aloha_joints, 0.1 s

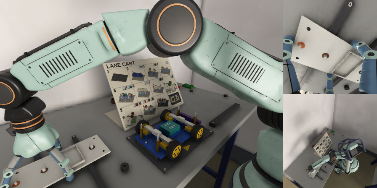R joints -53 48 60 -12 69 147, 369 502 18, 0 -6 -100, 1 -100 6, 142, tips 0 -98 138, 60 35 147, -61 34 146. Torso joints 165. Base. Camera -20 488 360, 71 -60 -37, -64 -77 0
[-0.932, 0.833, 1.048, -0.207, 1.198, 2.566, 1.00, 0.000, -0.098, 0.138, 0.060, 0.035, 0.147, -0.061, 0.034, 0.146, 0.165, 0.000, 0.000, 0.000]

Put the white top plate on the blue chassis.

[-0.934, 0.790, 1.062, -0.205, 1.229, 2.562, 0.89, 0.000, -0.099, 0.137, 0.045, 0.029, 0.147, -0.048, 0.027, 0.148, 0.165, 0.000, 0.000, 0.000]
